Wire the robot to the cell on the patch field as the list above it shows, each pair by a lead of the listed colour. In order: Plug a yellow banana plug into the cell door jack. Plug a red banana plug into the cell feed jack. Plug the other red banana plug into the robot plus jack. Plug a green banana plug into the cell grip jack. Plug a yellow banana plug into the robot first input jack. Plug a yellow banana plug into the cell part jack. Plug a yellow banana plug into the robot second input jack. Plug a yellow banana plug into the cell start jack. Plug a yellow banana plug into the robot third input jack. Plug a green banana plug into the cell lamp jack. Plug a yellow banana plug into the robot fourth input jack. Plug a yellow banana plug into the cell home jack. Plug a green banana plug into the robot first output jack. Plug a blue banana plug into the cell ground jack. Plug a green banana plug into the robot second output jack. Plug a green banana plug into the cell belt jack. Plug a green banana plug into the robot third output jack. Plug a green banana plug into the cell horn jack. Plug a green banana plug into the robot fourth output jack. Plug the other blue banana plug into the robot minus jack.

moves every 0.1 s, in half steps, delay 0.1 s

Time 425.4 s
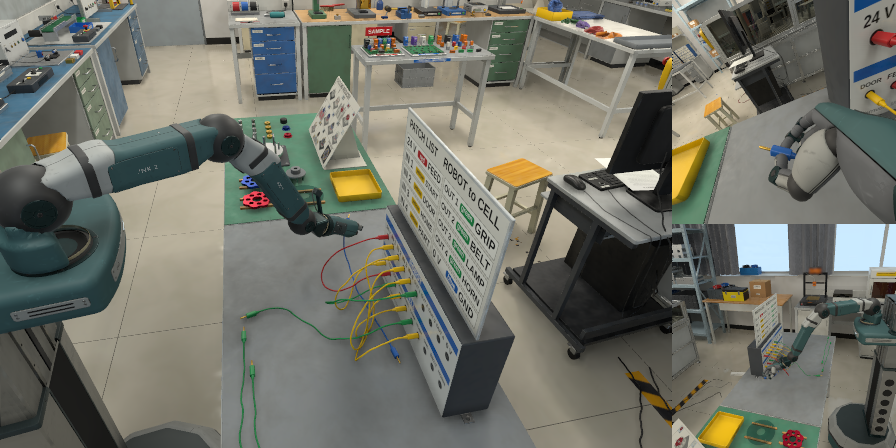C536 R509697523510546588592529474002t517534606i518558608m507545563e440591452

R494394483540530530500t501509496i502491495
R490384484540530528500t501510495i502490494
R492372489537526524500i502489494
R495366495533522521500
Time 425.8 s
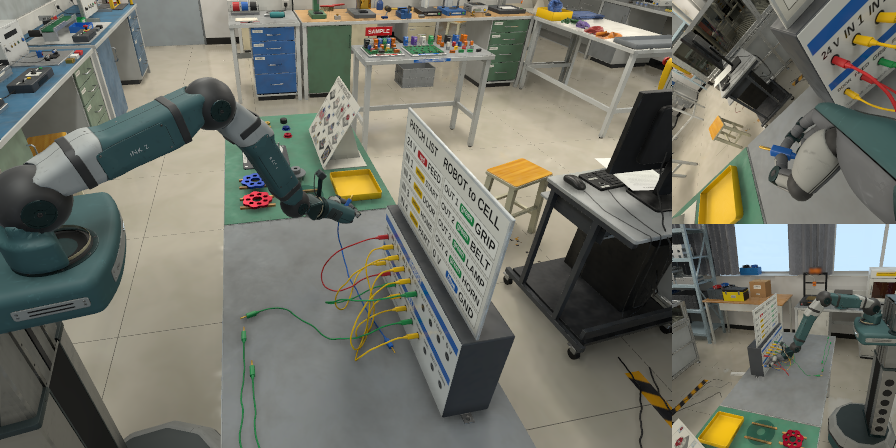C536 R508674520523524594577555468002t517534606i518558608m507545563e437571449

R497362504530516515500
R499362510527512510500
R501364510523510507500
R501366508521508507500t501509496i502491495
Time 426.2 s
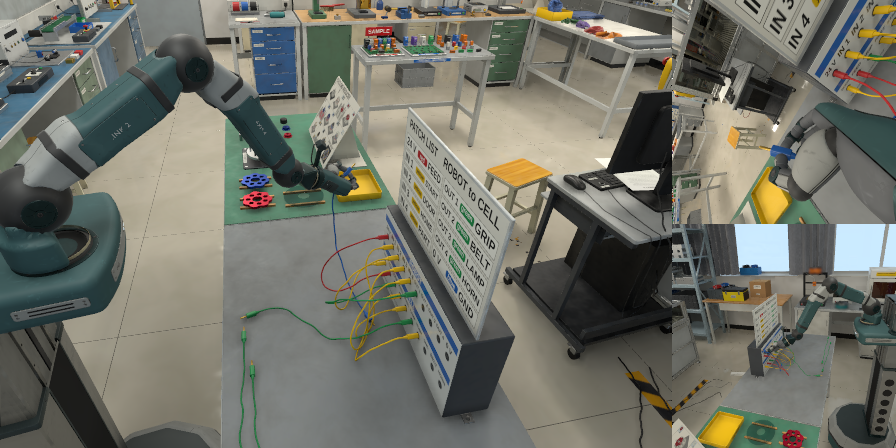C536 R508646520532507595568568472002t517534606i518557608m507545563e429553443

R501366504521508505500t501505497i501494496
R502362502521508505500t501504498i501495497
R498362498521508505500
R497362492521508505500
